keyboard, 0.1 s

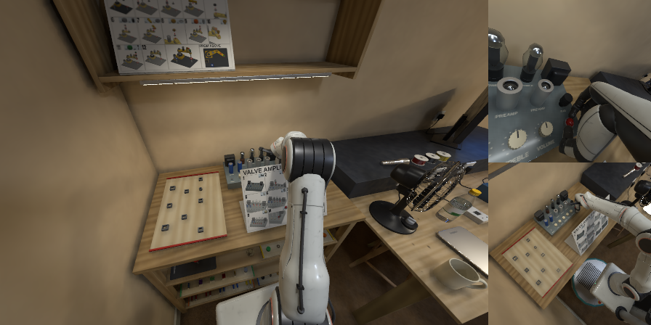R 231 671 783, 0 100 0, 53 0 85, 7, tips 24 45 154, 25 85 156, 9 61 95, -14 58 85, -30 57 77. Base. Camera 1545, 0 61 79, 100 0 0

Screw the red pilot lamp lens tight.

> s1 e1 x7 middle 0 0 -1 ring 0 0 -1 little 0 0 -1
